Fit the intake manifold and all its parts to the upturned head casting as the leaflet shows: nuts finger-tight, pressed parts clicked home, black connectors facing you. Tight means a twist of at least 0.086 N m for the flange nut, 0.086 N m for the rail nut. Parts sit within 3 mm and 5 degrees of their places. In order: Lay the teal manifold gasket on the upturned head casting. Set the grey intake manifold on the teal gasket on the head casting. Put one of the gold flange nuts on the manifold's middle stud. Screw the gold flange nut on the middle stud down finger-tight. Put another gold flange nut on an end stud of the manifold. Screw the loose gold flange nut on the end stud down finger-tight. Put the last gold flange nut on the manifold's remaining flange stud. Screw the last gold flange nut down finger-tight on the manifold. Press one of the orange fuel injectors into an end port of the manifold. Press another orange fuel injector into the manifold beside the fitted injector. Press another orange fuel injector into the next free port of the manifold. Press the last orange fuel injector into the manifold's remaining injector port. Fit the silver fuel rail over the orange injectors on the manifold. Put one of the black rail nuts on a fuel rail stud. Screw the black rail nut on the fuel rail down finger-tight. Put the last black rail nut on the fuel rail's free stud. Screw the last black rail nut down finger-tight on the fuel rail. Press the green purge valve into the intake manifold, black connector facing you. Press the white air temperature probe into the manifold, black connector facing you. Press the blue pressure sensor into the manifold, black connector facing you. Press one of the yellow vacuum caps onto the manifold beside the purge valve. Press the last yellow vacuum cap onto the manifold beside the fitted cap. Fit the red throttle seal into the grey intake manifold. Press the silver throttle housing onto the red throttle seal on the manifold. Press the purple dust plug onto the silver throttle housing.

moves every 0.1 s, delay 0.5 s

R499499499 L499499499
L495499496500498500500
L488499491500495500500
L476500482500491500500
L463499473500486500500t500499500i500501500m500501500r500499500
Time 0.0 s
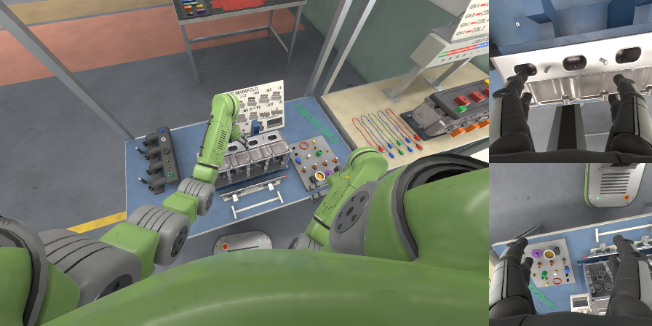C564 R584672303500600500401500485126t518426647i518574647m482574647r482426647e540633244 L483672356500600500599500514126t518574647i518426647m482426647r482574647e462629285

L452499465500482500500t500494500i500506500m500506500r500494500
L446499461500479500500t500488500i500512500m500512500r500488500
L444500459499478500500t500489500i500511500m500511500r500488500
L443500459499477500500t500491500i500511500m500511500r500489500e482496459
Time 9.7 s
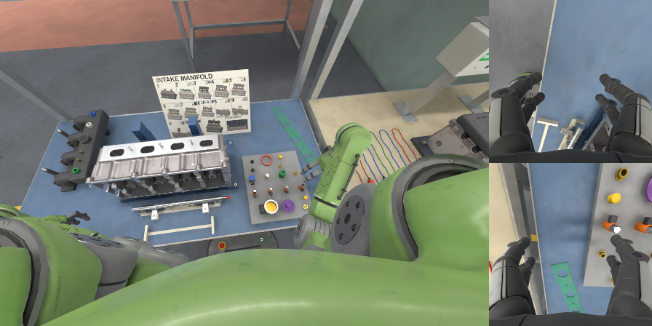C564 R579671327500600499402500479120t518432647i518568647m482568647r482432647e549634258 L351671262500600500460500592088t518552647i518448647m482448647r482552647e423629244

R486512566502495501500t500507500i500489500m500489500r500511500
R486512562503495500500t500508500i500489500m500489500r500511500
R488510556503495500500t500509500i500496500m500496500r500504500
R491507541503496500500t500509500i500495500m500495500r500505500
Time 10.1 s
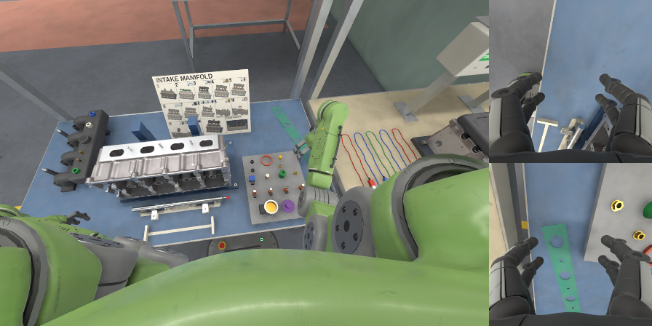C564 R572677358500600498405500469092t518444647i518552647m482552647r482448647e555633286 L351671262500600500460500592088t518552647i518448647m482448647r482552647e423629244

R495504526t500509500i500496500m500496500r500504500
R498502512502499500500t500499499i500498499m500498499r500502499
R500500505t500509499i500483497m500483497r500517497
Rt500503500i500499500m500499500r500501500
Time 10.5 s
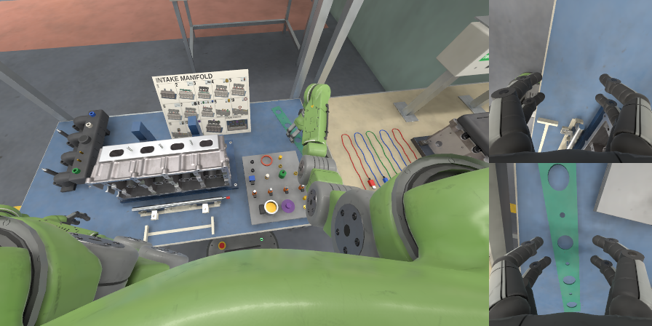C564 R566682381500600498407499462073t518452647i518541647m482541647r482459647e555625304 L351671262500600500460500592088t518552647i518448647m482448647r482552647e423629244

Rt500508499i500492499m500492499r500508499
Rt500500501i500507501m500507501r500493501
Rt500499500
hold
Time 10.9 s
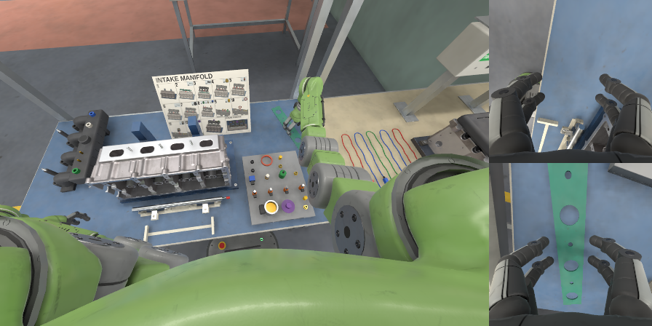C564 R564684391500600499409500459062t518459647i518537647m482537647r482463647e555616315 L351671261500600500460500592088t518552647i518448647m482448647r482552647e423629243

hold
R501499498
hold
hold
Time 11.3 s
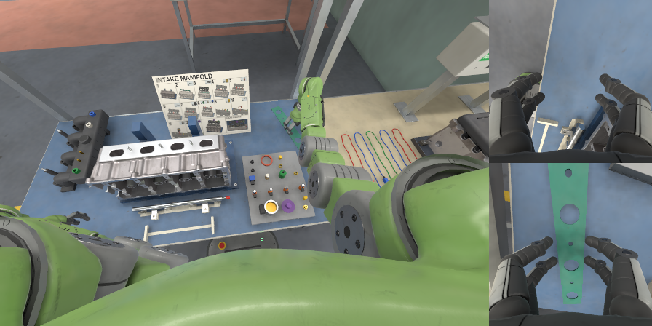C564 R564684392500600500409500460053t518465647i518534646m482534646r482466646e555616315 L351671261500600500460500592088t518552647i518448647m482448647r482552647e423629244

hold
hold
hold
hold
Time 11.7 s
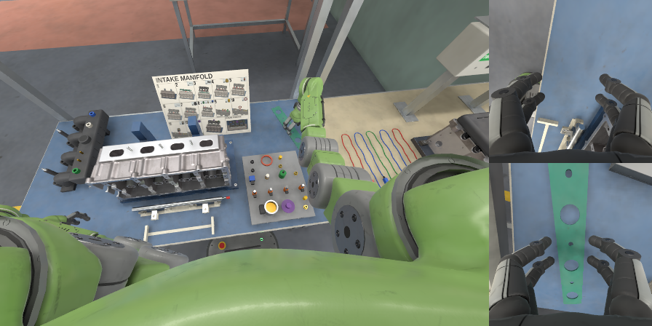C564 R564684391500600500409500460056t518464646i518536647m482536647r482464647e555616315 L351671261500600500460500592088t518552647i518448647m482448647r482552647e423629244

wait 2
R500502499
R500504499
R500509499
R500512499
R500511499
R500507499
hold
R500501499
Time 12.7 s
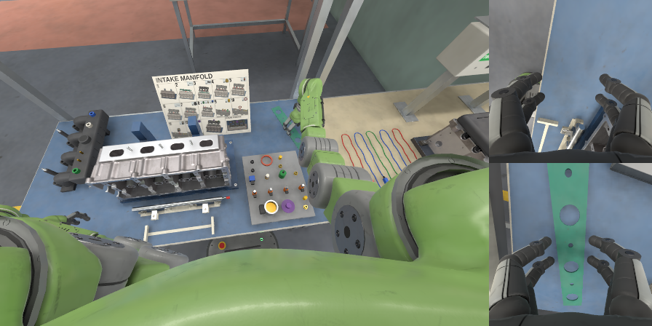C564 R564685391500600500409500460056t518464646i518536647m482536647r482464647e555616315 L351671262500600500460500592088t518552647i518448647m482448647r482552647e423629244

hold
hold
hold
R500502499
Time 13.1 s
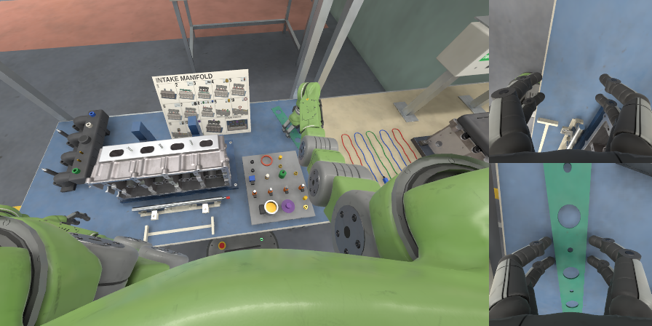C564 R564689391500600500409500460057t518464646i518536647m482536647r482464647e555616315 L351671262500600500460500592088t518552647i518448647m482448647r482552647e423629244

Rt500503500i500497500m500497500r500503500
Rt500508500i500492500m500492500r500508500
R501503499t500512500i500488500m500488500r500512500
Rt500507500i500492500m500492500r500508500
Rt500504499i500492499m500493499r500507499
Rt500507498i500488497m500488497r500511497
Rt500508498i500487497m500487497r500512497
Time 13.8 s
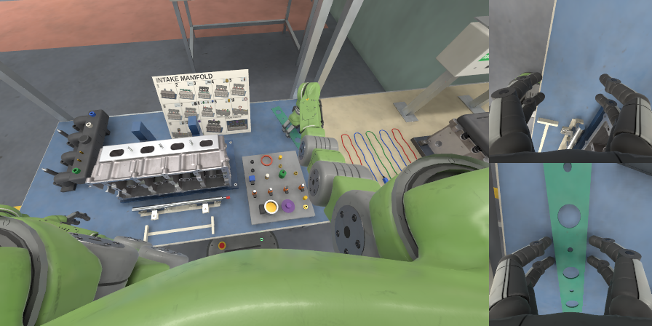C564 R564689392500600500409500460056t518464646i518536646m482536646r482464647e555616316 L351671262500600500460500592088t518552647i518448647m482448647r482552647e423629244

Rt500507498i500488497m500487497r500513497
Rt500508498i500486496m500486496r500514496
Rt500509498i500485496m500484496r500516496
Rt500510497i500483495m500483495r500517495
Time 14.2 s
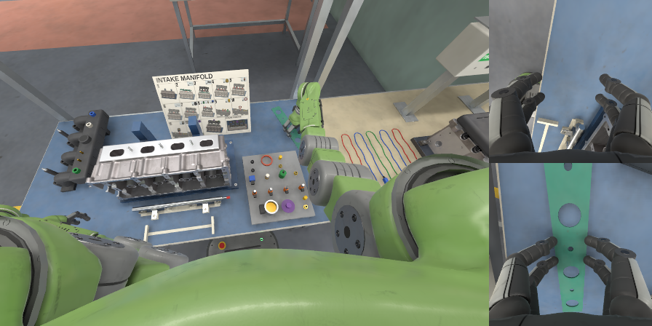C564 R564689392500600500409500460040t518473646i518529647m482529647r482471647e555616316 L351671262500600500460500592088t518552647i518448647m482448647r482552647e423629244

Rt500511497i500482495m500482495r500518495
R500500497i500481494m500480494r500520494
R500494497t500513496i500479494m500479494r500521494
R497481497500499500500i500478493m500478493r500523493
R494468497500498500500t500515495i500477492m500477492r500524492
R489458494500497500500t500516495i500476492m500475492r500525492
R486453493500496500500i500475491m500475491r500526491
R483451492499495500500
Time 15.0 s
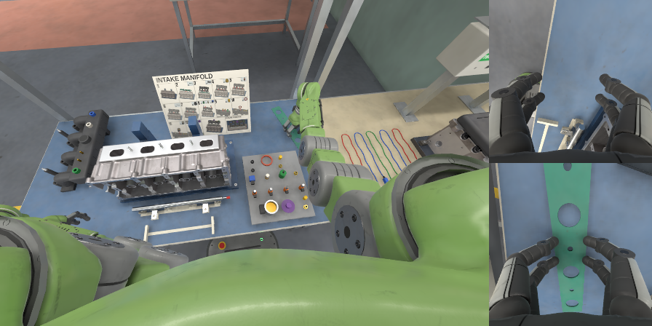C564 R564689391500600500409500460036t518475646i518527646m482527646r482472646e555616316 L351671262500600500460500592088t518552647i518448647m482448647r482552647e423629244

R483451492499495501500
R483451493499496501500
R483450493499496500500
R483450493499495500500
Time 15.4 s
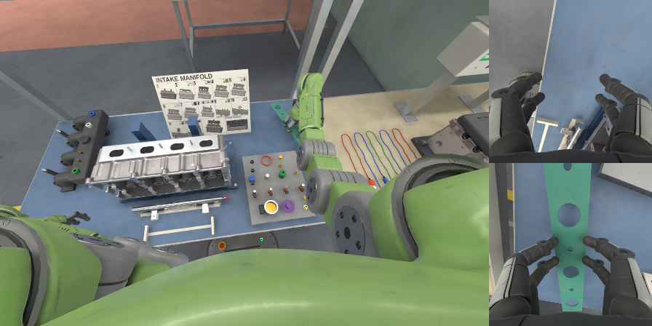C564 R560673389500600501410501456036t518475646i518527646m482527647r482472647e553618312 L351671261500600500460500592088t518552647i518448647m482448647r482552647e423629244

R482451492499495500500
R481451492499495500500
R480453491499495500500
R475459488499493500500
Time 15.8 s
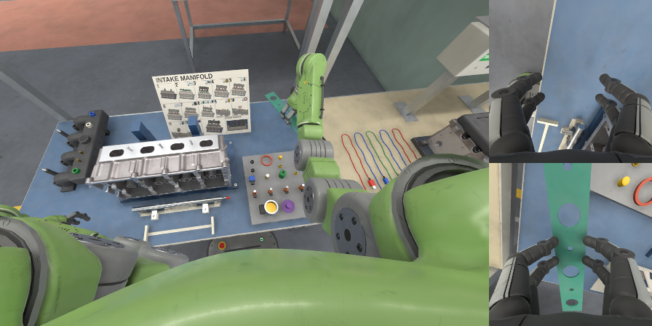C564 R554655387500600501413500451036t518475646i518527646m482527647r482472647e550615312 L351671261500600500460500592088t518552647i518448647m482448647r482552647e423629244

R469467485499492501500
R462476483499490501500
R457484481499488500500
R455489480499488500500e482478482 Le500501500
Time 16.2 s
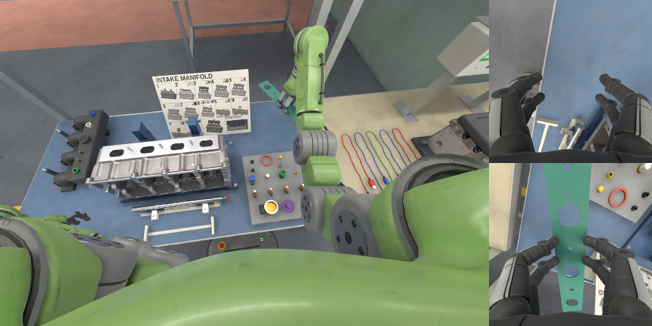C564 R546635384500600501416501445036t518475646i518527646m482527647r482473647e547604312 L351671261500600500460500592088t518552647i518448647m482448647r482552647e423629244

R454490479500488500500e482483484 Le500502500
R453491479500488501500
R454492479499487501500
R454491480499487501500
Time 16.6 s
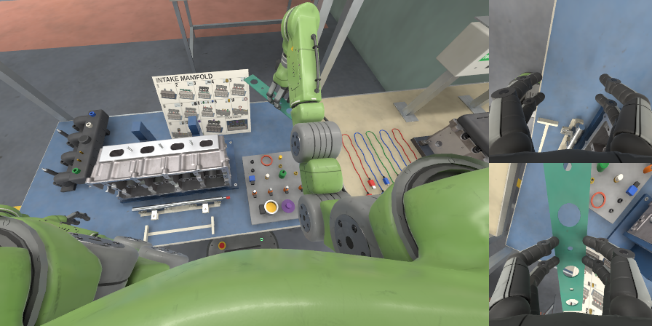C564 R532623378500600500424500435036t518475646i518527646m482527647r482473647e541589307 L351671262500600500460500592088t518552647i518448647m482448647r482552647e423629244

R454492480500488500500
R455492480500488500500
R454492479500487501500
R454494479499487501500
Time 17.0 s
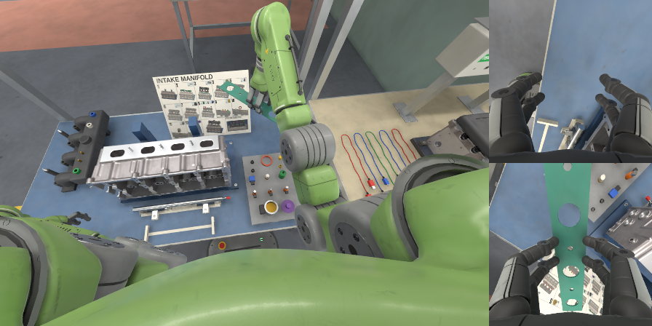C564 R512620369500600500437500422035t518475646i518527646m482527646r482473647e534585300 L351672262500600500460500592088t518552647i518448647m482448647r482552647e423631244

R454496479499488501500
R454497479500488501500
R454499479500488501500
R454499479500487500500
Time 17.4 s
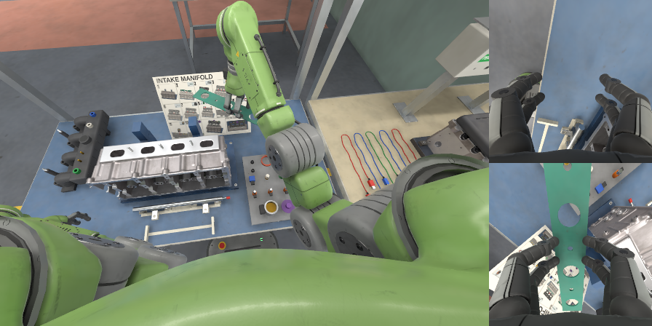C564 R493617361501600500452500412035t518476646i518526646m482526646r482473647e526582297 L351672262500600500460500592088t518552647i518448647m482448647r482552647e423630244

R454499479500487501500t500513495i500481493m500481493r500519493
R454500479500488501500t500488505i500516507m500516507r500484507
R456500480501488501500
R472499487501492501500
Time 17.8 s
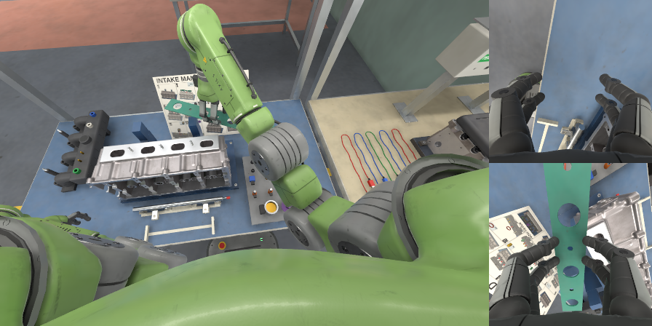C564 R470616352501600499471500404020t518482644i518518644m482518644r482483644e514580294 L351672262500600500460500592088t518552647i518448647m482448647r482552647e423630244

hold
R502499499500500501500
hold
hold
